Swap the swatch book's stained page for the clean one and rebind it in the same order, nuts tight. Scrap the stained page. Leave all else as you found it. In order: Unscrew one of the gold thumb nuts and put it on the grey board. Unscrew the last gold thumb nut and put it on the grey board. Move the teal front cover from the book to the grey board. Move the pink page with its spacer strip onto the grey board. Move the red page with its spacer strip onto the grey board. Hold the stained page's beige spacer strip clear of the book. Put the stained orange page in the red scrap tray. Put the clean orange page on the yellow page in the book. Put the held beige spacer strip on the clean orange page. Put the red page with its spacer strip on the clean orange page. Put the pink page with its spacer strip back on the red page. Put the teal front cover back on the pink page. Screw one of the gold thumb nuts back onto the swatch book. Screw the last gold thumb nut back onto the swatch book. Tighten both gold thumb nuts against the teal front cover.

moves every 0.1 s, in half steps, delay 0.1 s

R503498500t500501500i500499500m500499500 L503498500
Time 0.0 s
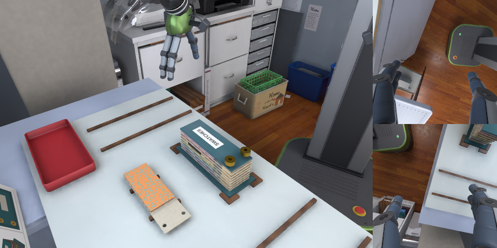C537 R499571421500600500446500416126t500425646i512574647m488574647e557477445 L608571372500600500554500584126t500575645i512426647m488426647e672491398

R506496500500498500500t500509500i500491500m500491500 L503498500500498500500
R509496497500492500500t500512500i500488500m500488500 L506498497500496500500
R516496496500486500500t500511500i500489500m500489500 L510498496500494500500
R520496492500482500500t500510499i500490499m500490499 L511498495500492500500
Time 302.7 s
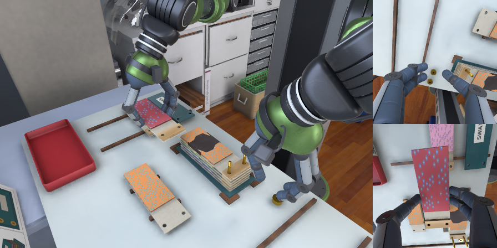C537 R481582376500600500580500560052t500466645i512534647m488534646e528535465 L535579322499600500428499570028t500523645i512478646m488478646e593537383

R441498531
R441498531
R440498533
R440498533
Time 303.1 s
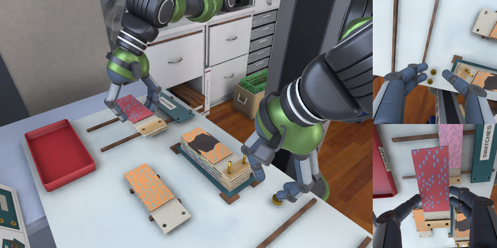C537 R470582381500600500580500560052t500466645i512534647m488534646e526535466 L535579322499600500428499570028t500523645i512478646m488478646e593537383

R443498533
R443502533499502501500
R446508530
R447518529
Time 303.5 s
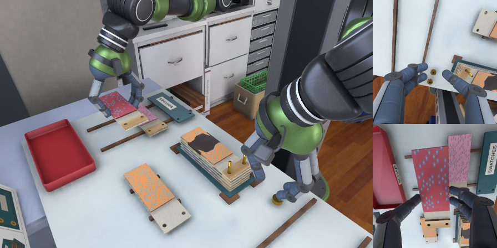C537 R459582386500600500581500559052t500466645i512534647m488534646e523535467 L535579322499600500428499570028t500523645i512478646m488478646e593537383

R460530525
R473540518
R486544511
R494544506
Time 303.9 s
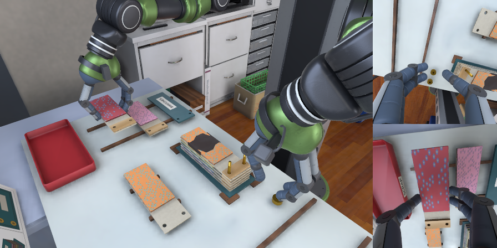C537 R452588390500600500581500559051t500466645i512534647m488534646e521535468 L535579322499600500428499570028t500523645i512478646m488478646e593537383

R500540503
R501538501
R501532501
R500528503
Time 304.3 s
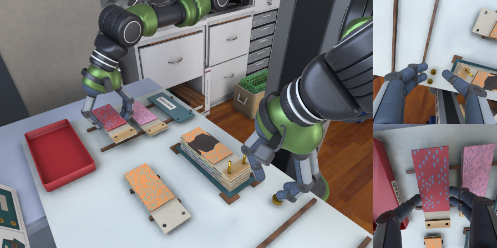C537 R452595390500600500581500559051t500466645i512534647m488534646e521535468 L535579322499600500428499570028t500523645i512478646m488478646e593537383

R500522503
R500518503
R501510501
hold
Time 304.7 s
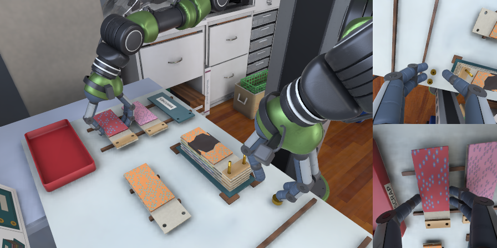C537 R452599390500600500581500559051t500466645i512534647m488534646e521535468 L535579322499600500428499570028t500523645i512478646m488478646e593537383

R501500501
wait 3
R501500501
R501502501
R500504500
R499504501
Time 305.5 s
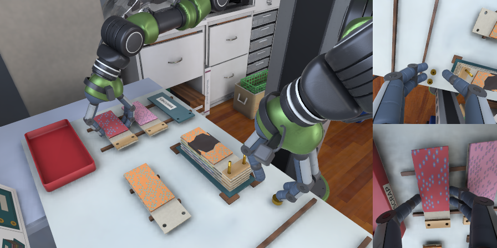C537 R452600390500600500581500559051t500466645i512534647m488534646e521535468 L535579322499600500428499570028t500523645i512478646m488478646e593537383

hold
hold
R501500501
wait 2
Rt500503500i500497500m500497500
Rt500501500i500499500m500500501
Rt500498500i500502500m500502500
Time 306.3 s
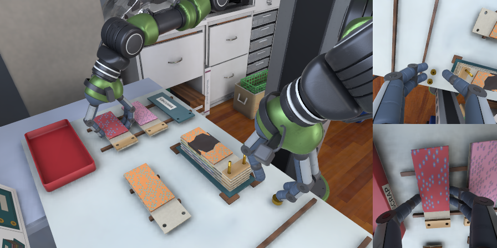C537 R451601390499600500581501559052t500466645i512535647m488535647e520535467 L535579322499600500428499570028t500523645i512478646m488478646e593537383

Rt500497500i500503500m500503500
Rt500496500i500504500m500504500
Rt500491500i500508500m500508500
Rm500506500
hold
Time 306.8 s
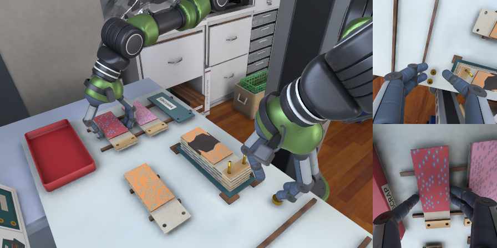C537 R452601390500600500581500559065t500458645i512541647m488541647e520535467 L535579322499600500428499570028t500523645i512478646m488478646e593537383

hold
Rm500501500
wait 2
R501490501 L500498506t500502500i500498500m500498500
R501480501 L497498511500502500500
R501468501 L494498517500504500500
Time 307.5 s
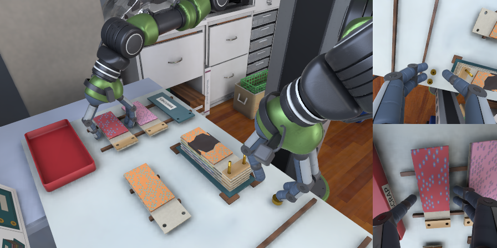C537 R451601390500600500581500559072t500455645i512544647m488543647e520535467 L535579323499600500428499570028t500523645i512478646m488478646e593537383

R501458504 L493498521500506500500
R500446503 L491498525500506500500
R504440501 L490498530500506500500
R518438496 L487498532500508500500
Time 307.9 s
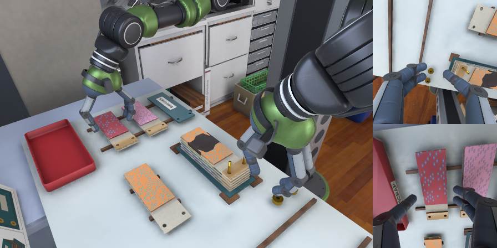C537 R452594390499600499581501559072t500455645i512544647m488543647e521535468 L534579326500600500430499572032t500525645i512476646m488476646e593537385

R536442491 L484496535500508500500
R554460484 L484496538500510500500
R570478480 L484498538500510500500
R578492477 L487498538500510500500
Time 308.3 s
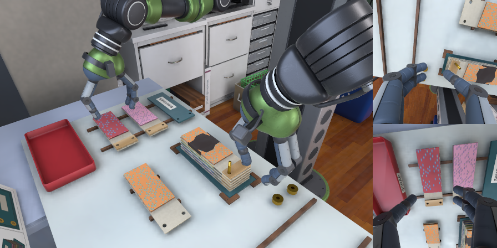C537 R456584389499600499581501559072t500455645i512544647m488544647e523535469 L531579331500600500434500575032t500525645i512476646m488476646e593538387

R578496477 L485498537500510500500
R578500477500500497500 L484498538500508500500
R578500477 L484500538500508500500
R578498477 L487506535500506500500
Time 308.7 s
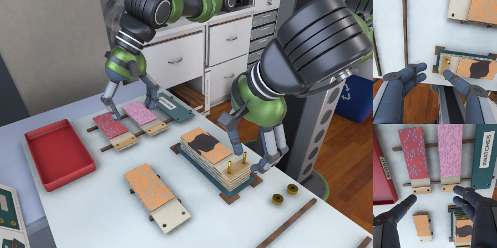C537 R470583384500600500581501559072t500455645i512544647m488544647e527536470 L528579338500600500439500579032t500525645i512476646m488476646e594538389

R577498479 L488514531
R572498480 L494522523
R568500481 L497526514
R560500484 L498526507
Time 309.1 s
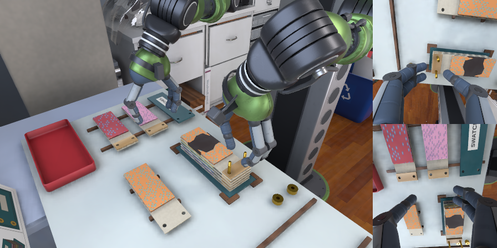C537 R484583380500600500581500559072t500455645i512544647m488544647e531537471 L526581343500600500441500580032t500525645i512476646m488476646e595538391

R551500487 L500522503
R538498491 L501518501
R528498492 L501514501
R518498496 L501508501
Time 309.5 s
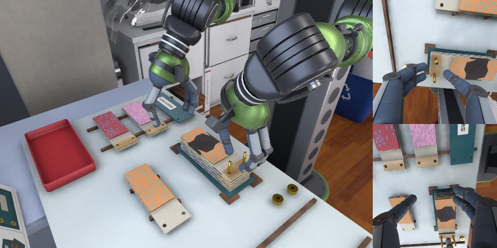C537 R493583378500600500581500559072t500455645i512544647m488544647e533537471 L526586344500600500441500581032t500525645i512476646m488476646e595538392

hold
hold
hold
hold
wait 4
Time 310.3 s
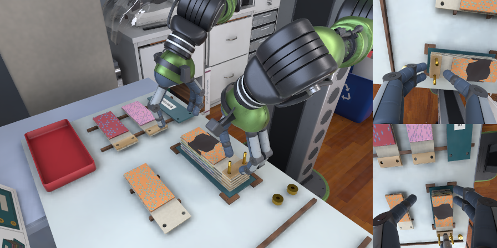C537 R496583377500600500581500559072t500455645i512544647m488544647e533537470 L526587344500600500441500580032t500525645i512476646m488476646e596538392

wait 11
L500502503
L500504503
L501508501
L501510501
L501512501
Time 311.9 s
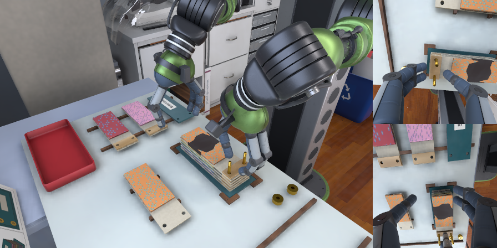C537 R496583377500600500581500559072t500455645i512544647m488544647e533537470 L526588344500600500441500581032t500525645i512476646m488476646e596538392

L501514501
L501512501
L501512501
L501510501
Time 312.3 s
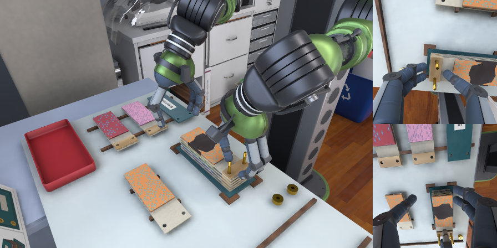C537 R496583377500600500581500559072t500455645i512544647m488544647e533537470 L526590344500600500441500580032t500525645i512476646m488476646e596539392

hold
L500502503
L501498501
hold
L501498501
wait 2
Lt500500501
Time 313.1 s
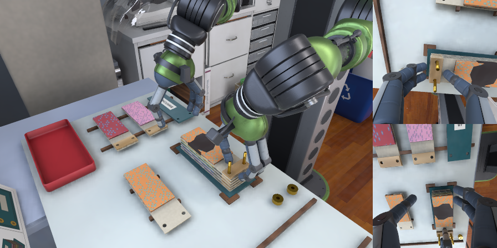C537 R496583377500600500581500559072t500455645i512544647m488544647e533537470 L526591344500600500441500580032t500525645i512476646m488476646e596539392

Lt500496500i500504500m500505500
Lt500495500
Lt500495500i500504500
Lt500495500i500504500m500505500
Lt500495500i500504500m500505500
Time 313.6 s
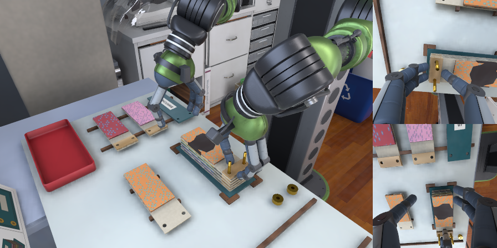C537 R496583377500600500581500559072t500455645i512544647m488544647e533537470 L526591344500600500441500581023t500521646i512480646m488481646e596539392

Li500504500
Lt500497499i500501500m500501500
Lt500495498i500503499m500503499
Lt500495498m500503499
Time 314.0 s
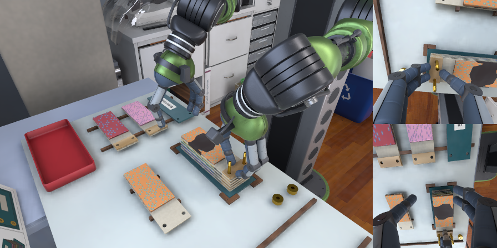C537 R496583377501600500581500559072t500455645i512544647m488544647e533537470 L526591344500600500441500580016t500517645i512484646m488484647e596539392

Lt500496499
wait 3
L500498503
L501494501
L501492501
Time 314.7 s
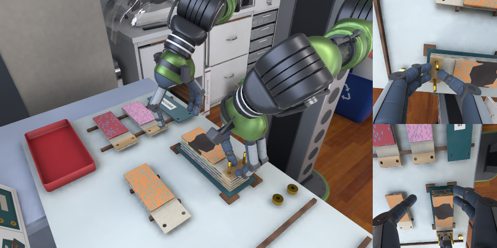C537 R496583377500600500581500559072t500455645i512544647m488544647e533537470 L526591344500600500441500580010t500513644i512485646m488486646e596539392

L501488501
L501488501t500503501i500499501m500498501
L501488501t500504502
L501500501t500503501
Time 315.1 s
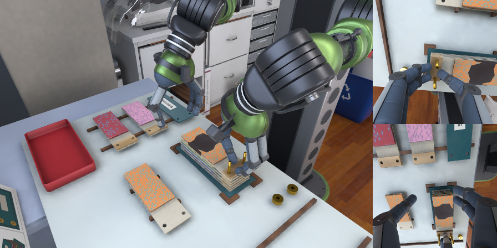C537 R496583377501600500581500559072t500455645i512544647m488544647e533537470 L526589344500600500441500580011t500514645i512485646m488486646e596539392

hold
hold
hold
hold
L500492503
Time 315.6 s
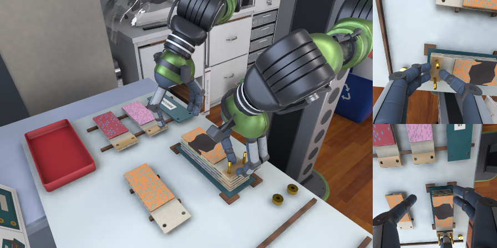C537 R496583377500600500581500559072t500455645i512544647m488544647e533537470 L526590344500600500441500580014t500516645i512485646m488485647e596539392

L500486506
L500486506
hold
hold
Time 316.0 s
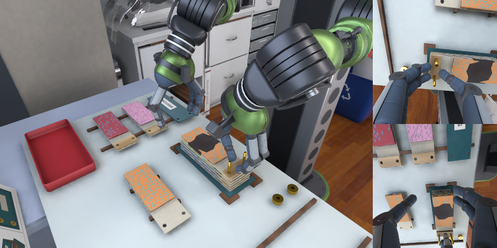C537 R496583377500600500581500559072t500455645i512544647m488544647e533537470 L526588344500600500441500581014t500516645i512485646m488485647e596539392

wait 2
Lt500508503i500492503m500491503
Lt500524505i500477505m500473505
Lt500544504i500462505m500459504
Lt500541500i500460500m500460500
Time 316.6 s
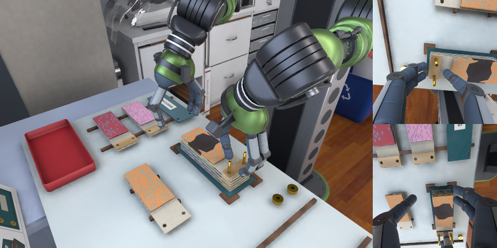C537 R496583377500600500581500559072t500455645i512544647m488544647e533537470 L526588344500600500441500581044t500531650i512471651m488469651e596539393

Lt500533496i500465495m500473497
Lt500519495i500476494m500481495
Lt500511496m500486496
hold
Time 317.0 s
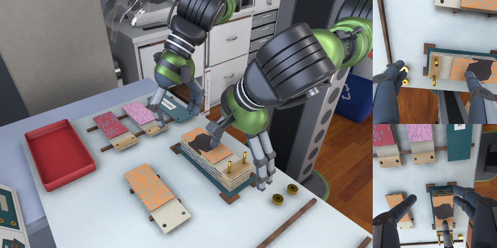C537 R496583377500600500581500559072t500455645i512544647m488544647e533537470 L526588344500600500441500580123t500571647i512430648m488433649e596539393

Lt500498499i500503499m500501498
Lt500488500i500512500m500511499
Lt500488500i500512500
Lt500489500i500511500m500511500
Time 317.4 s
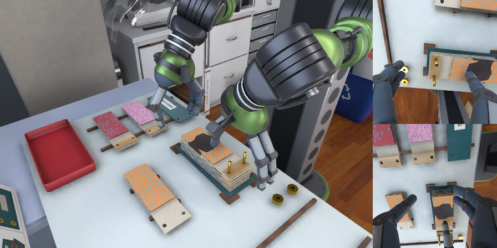C537 R496583377500600500581500559072t500455645i512544647m488544647e533537470 L526588344500600500441500580114t500567646i512435647m488435647e596539393

Lt500489500i500511500m500512500
Lt500489500i500511500m500512500
Lt500489500i500511500m500512500
Lt500489498i500511497m500512496
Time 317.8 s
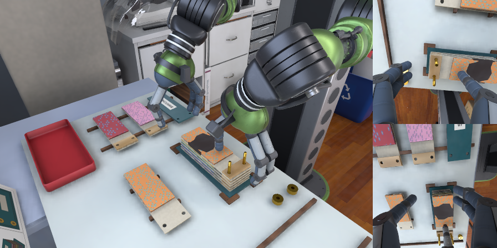C537 R496583377500600500581500559072t500455645i512544647m488544647e533537470 L526588344500600500441500580087t500553646i512448647m488449647e596539393

Lt500489493i500512492m500512491
Lt500488488i500513487m500513485
Lt500488486i500512487m500511488
Lt500489490i500511491m500511493
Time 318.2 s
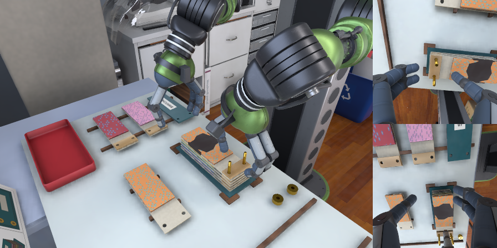C537 R496583377500600500581500559072t500455645i512544647m488544647e533537470 L526588344500600500441500580055t500538637i512465637m488466635e596539393

Lt500490495i500505496m500503498
Lt500497498i500503499m500504499
Lt500499499m500501499
Lt500496498i500504499m500504499
Lt500498500i500502500m500502500
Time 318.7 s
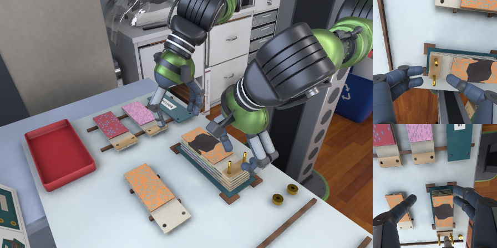C537 R496583377500600500581500559072t500455645i512544647m488544647e533537470 L526588344500600500441500580039t500529629i512473631m488473631e596539393

Lt500494498i500504499m500504499
Lt500500501i500500501m500500501
hold
Li500499500m500499500
hold
